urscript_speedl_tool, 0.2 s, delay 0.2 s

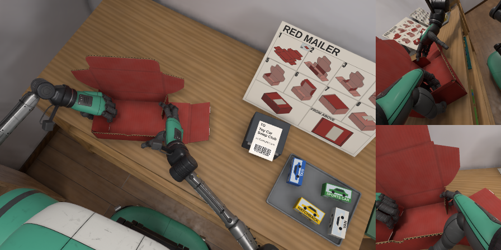R -101 913 331, -69 64 34, 40 -5 91, 96, tips 15 -28 114, 29 121 115, 1 128 111, -13 117 116, -28 114 95. L -270 925 358, 9 100 0, -100 9 2, 30, tips 14 -23 124, 20 -66 124, 4 -69 124, -13 -67 121, -27 -70 109. Base. Camera 960, 1 94 34, 100 -2 0

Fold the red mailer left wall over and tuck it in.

speedl(in_tool([0.000, 0.000, 0.000, 0.00, 0.00, 0.00]), a=5) # right
rq_move(0) # right
set_thumb([0.000, 0.000, 0.000]) # right
set_index([0.000, 0.000, 0.000]) # right
set_middle([0.000, 0.000, 0.000]) # right
set_ring([0.000, 0.000, 0.000]) # right
set_little([0.000, 0.000, 0.000]) # right
speedl(in_tool([-0.002, 0.026, 0.012, -0.09, 0.00, 0.00]), a=5) # left
rq_move(240) # left
set_thumb([0.001, -0.019, -0.003]) # left
set_index([0.000, 0.023, -0.005]) # left
set_middle([0.000, 0.009, 0.001]) # left
set_ring([0.002, 0.012, -0.002]) # left
set_little([0.000, 0.006, 0.000]) # left
set_base([0.000, 0.000, 0.00])
